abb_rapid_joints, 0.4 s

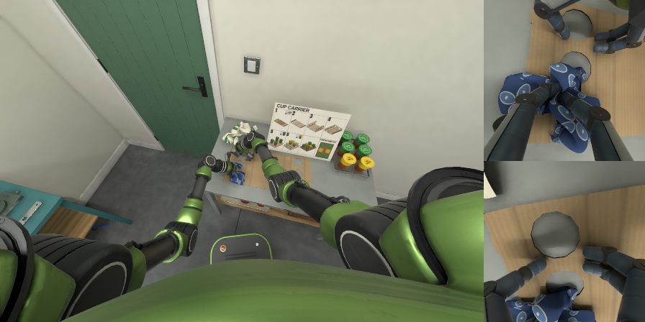R joints -9 30 46 41 -60 103, 639 -66 784, 1 0 -100, -34 -94 -1, 48, tips 0 -33 130, 12 32 130, -12 32 131. L joints -14 8 77 54 -72 66, 548 -6 810, 35 -27 -90, -32 -93 16, 3, tips 0 -3 143, 12 -12 151, -12 -34 146. Torso joints 695. Base. Head -6 60. Camera 98 -6 1684, 50 -5 -87, -10 -99 0
T_ROB_R: MoveAbsJ [-9.2,29.6,45.8,40.7,-60.0,102.6], vmax, fine, tool0;
T_ROB_R: g_MoveTo 47.8;
T_ROB_R: Set_thumb [0.0,-32.8,129.5];
T_ROB_R: Set_index [11.5,32.3,130.4];
T_ROB_R: Set_middle [-11.5,32.0,130.8];
T_ROB_L: MoveAbsJ [-13.6,7.7,76.6,54.3,-72.2,65.6], vmax, fine, tool0;
T_ROB_L: g_MoveTo 3.2;
T_ROB_L: Set_thumb [0.0,-2.7,143.1];
T_ROB_L: Set_index [11.5,-11.7,150.9];
T_ROB_L: Set_middle [-11.5,-34.2,145.9];
Set_torso [695.2];
Set_base [0.0,0.0,0.0];
Set_head [-5.9,59.9];

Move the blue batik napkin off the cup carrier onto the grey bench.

T_ROB_R: MoveAbsJ [-9.5,30.2,43.5,39.8,-59.1,102.5], vmax, fine, tool0;
T_ROB_R: g_MoveTo 48.6;
T_ROB_R: Set_thumb [0.0,-33.2,131.5];
T_ROB_R: Set_index [11.5,32.5,130.5];
T_ROB_R: Set_middle [-11.5,32.0,131.0];
T_ROB_L: MoveAbsJ [-13.5,7.9,76.3,54.4,-72.2,65.5], vmax, fine, tool0;
T_ROB_L: g_MoveTo 0.0;
T_ROB_L: Set_thumb [0.0,-10.8,139.2];
T_ROB_L: Set_index [11.5,10.2,140.9];
T_ROB_L: Set_middle [-11.5,-37.8,146.1];
Set_base [0.0,0.1,0.0];
Set_head [-6.1,59.8];
